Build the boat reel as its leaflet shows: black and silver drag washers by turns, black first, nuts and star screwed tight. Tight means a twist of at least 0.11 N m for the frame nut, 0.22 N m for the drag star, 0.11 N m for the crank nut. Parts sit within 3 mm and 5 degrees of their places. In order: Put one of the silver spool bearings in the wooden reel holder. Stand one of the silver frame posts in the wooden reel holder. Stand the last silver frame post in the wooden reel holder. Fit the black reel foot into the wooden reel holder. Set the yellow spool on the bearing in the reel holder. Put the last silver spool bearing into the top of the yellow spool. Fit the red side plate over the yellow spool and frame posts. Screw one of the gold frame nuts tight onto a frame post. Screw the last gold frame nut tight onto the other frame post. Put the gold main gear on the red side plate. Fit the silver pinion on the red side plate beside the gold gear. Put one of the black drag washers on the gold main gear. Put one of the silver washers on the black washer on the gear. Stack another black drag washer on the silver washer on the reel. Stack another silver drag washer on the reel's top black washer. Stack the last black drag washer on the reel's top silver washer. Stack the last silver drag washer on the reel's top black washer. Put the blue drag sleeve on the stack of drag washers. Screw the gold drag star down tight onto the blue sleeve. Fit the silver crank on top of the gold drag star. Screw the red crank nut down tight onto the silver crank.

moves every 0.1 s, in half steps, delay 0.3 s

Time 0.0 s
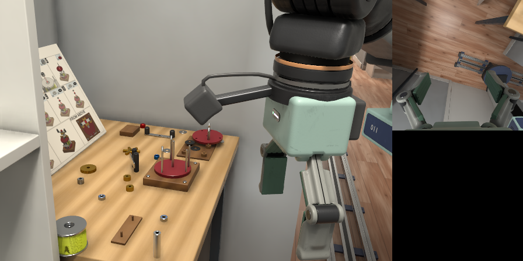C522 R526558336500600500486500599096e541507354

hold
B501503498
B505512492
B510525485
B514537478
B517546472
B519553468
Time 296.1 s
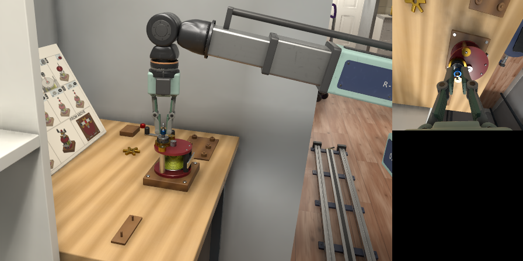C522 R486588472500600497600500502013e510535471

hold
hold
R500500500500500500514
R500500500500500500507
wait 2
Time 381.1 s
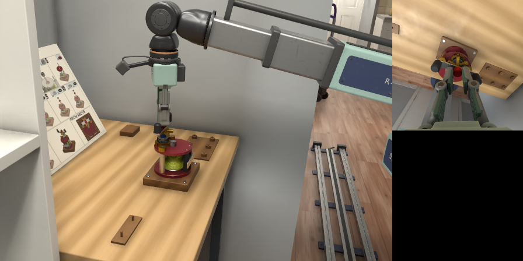C522 R486582473501600500493500600017e509530470

R498500502502642500500
R498500502502642500500
R498500502500642500500
R498500502500642500500
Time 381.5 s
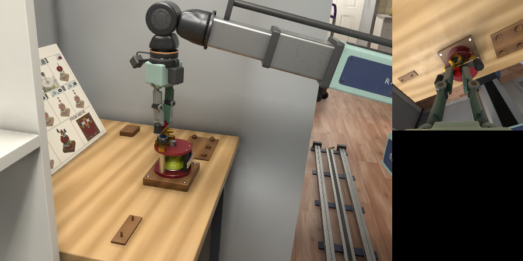C522 R486582473501600500571500571017e509530470

R498500500500642500500
R498498500502640500500
R498498500502640500500
R498498502500642500500
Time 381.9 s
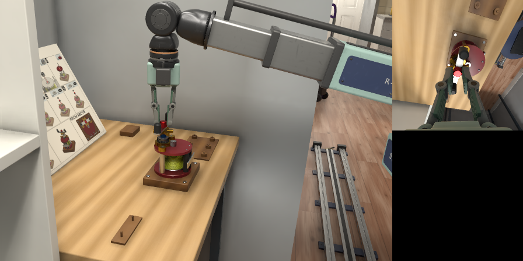C522 R485582473501600499600499493017e509530470

R498498502500642502500
R498498502500634502500
R498498502502594500500
R498498502502550500500
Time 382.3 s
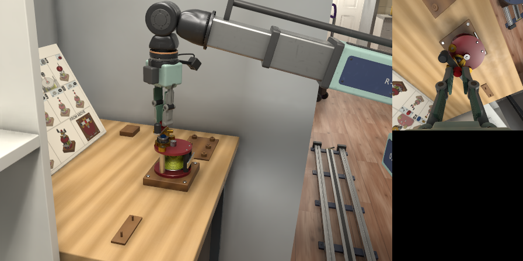C522 R485582473500600499561499421017e509530470

hold
hold
hold
R498498502500502502514
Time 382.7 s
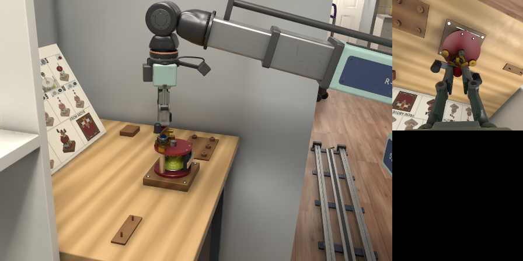C522 R485582473500600500514500401017e509530470

R498498502500502502508
hold
hold
R500500500500492500500
R500500500500452500500
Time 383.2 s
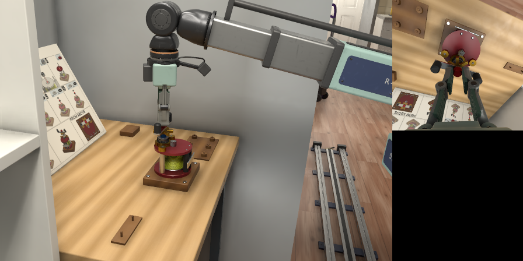C522 R485582473499600499513500401022e510530470

R500500500500408500500
R500500500500376500500
R500500498500364500500
R500500498500362500500
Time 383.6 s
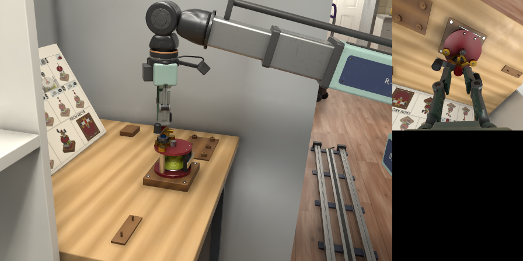C522 R485582473499600499537500407025e509530470

R500500498500362500500
R500500500500362500500
R502500500500360500500
R502500500500360500500
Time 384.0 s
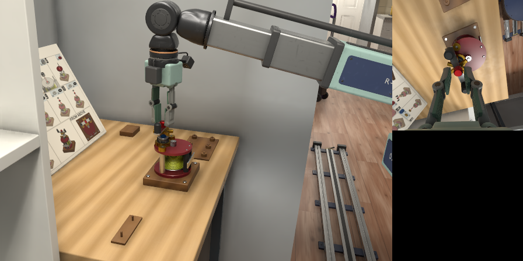C522 R485582472500600499589500455025e509530470

R502500500500360500500
R500500500500362500500
R500502500500362500500
R498500500500362500500
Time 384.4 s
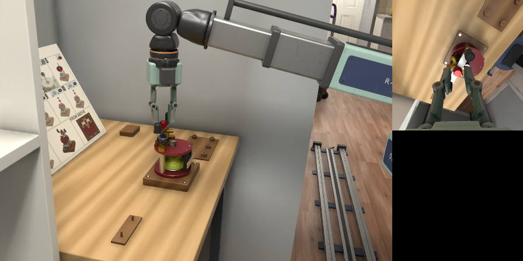C522 R486582473500600499593500538025e510530470

R498500500500360500500
R498500500500360500500
R500500500500360500500
R500500500500362500500
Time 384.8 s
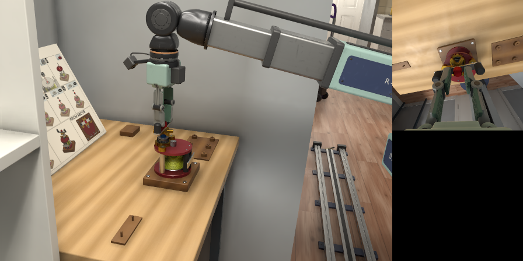C522 R486582473501600500533500594025e510530470

R500500500500362500500
R500500500500362500500
R500500502500360500500
R500500502500360500500
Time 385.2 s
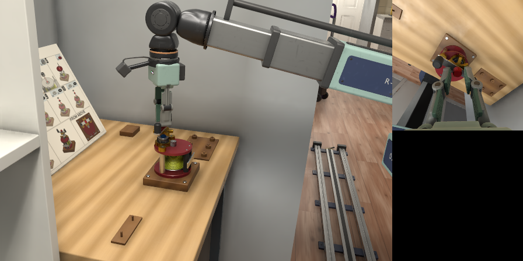C522 R485582473500600500451500587025e509530470

R500500502500362500500
R500500500500362500500
R500500500500362500500
R500500498500360500500
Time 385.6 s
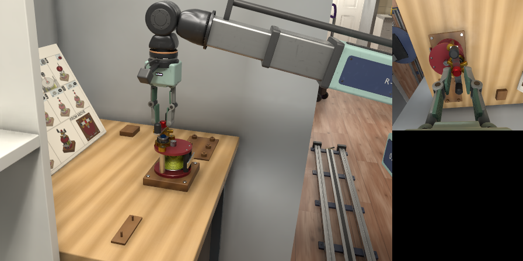C522 R485582474500600500402500520025e509530470

R500500498500368500486
R500498500500408500500
R500498500500454500500
R498500500
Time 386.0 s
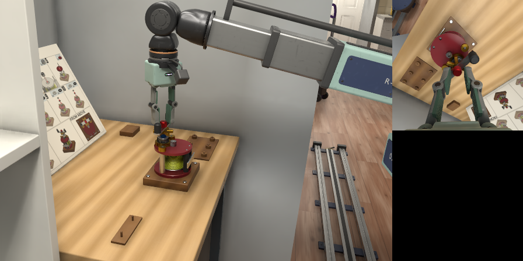C522 R485582473500600500420500440025e509530470

R498500500500504502500
R498500500500546502494
R498500500500592500500
R498502500500626500500
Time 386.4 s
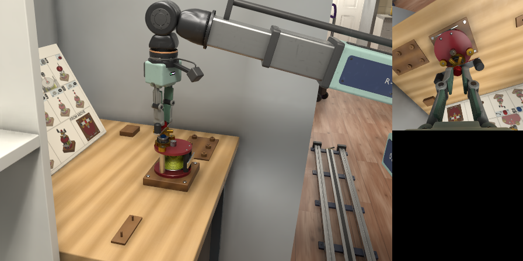C522 R485582473500600500441500419016e509530470

R498502500500638500500
R498502500500640500500
R498502500500640500500
R498502500500640500500
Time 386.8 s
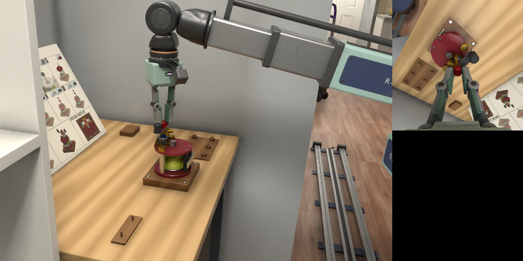C522 R485582473500600501408500461016e509530470

R498502500500642500500
R498502500500642500500
R496502499500642500500
R496502499500640500500
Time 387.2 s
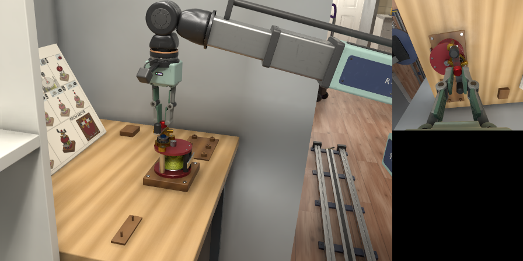C522 R486582474501600501415500553016e509530470

R496502499500640500500
R496502499502640502500
R496502499502642502500
R496502499502642502500
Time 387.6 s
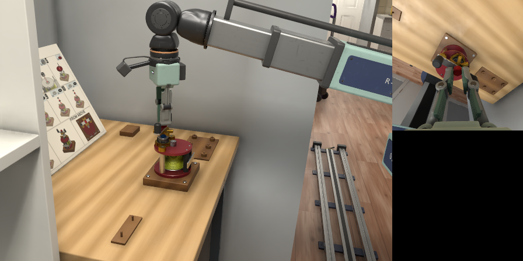C522 R486582473501600500473500596016e509530470

R496502501500642500500
R498502502500642500500
R498502500500642500500
R500502498500640500500
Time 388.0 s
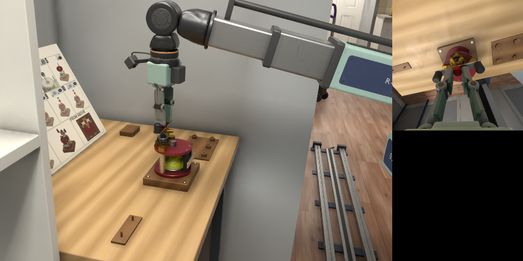C522 R486582473501600500555499584016e510530469

R500502498500640502500
R498502500500642502500
R498502500500634500500
R498502500500594500500
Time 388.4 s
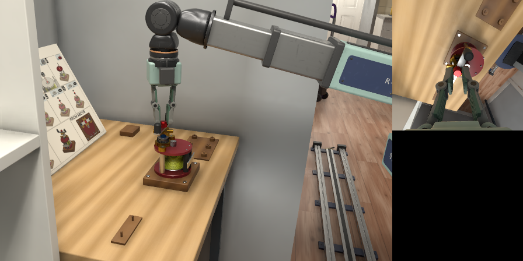C522 R486582473501600500599499514016e509530470

R498502500500548500500
hold
hold
hold
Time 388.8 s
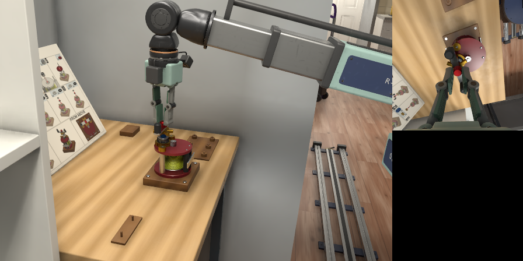C522 R485582472500600500585500447016e509530470

R500502502500544500500
R500502502500588500500
R500504502500618500500
R500504500500620500500
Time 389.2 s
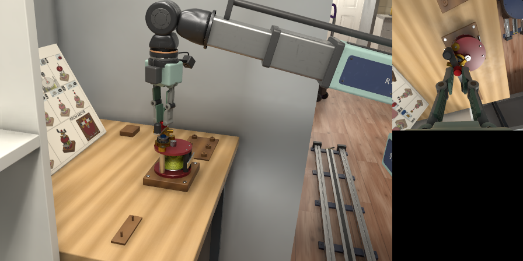C522 R485582472500600499579500439016e509530470

R500504500500586500500
hold
R500504500500514500500
hold
